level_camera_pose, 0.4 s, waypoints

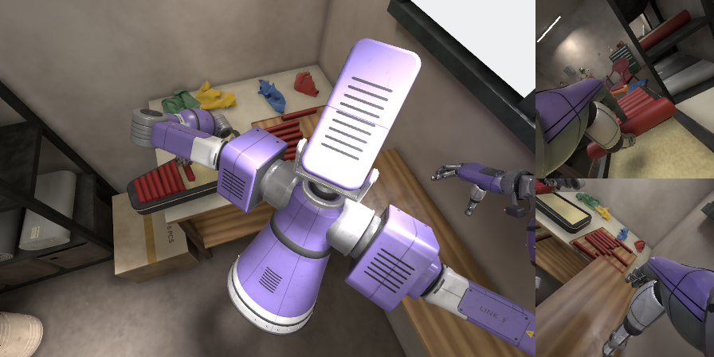R 500 634 325, 0 100 0, -43 0 90, 96, tips 15 -12 123, 21 106 124, 4 106 125, -13 107 122. L -327 888 593, -33 93 -17, 82 37 43, 11, tips 15 -29 124, 15 -65 126, 7 -45 62, -10 -43 55. Base. Camera 1006, 0 86 51, 100 0 0
R625658331500600500457500590096t500500500i500500500m500500500r500500500 L418722398467593483582537543011t500500500i500500500m500500500r500500500 B500500500

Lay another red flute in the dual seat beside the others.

L417727396467593483582537544000t501491498i501509498m500501501
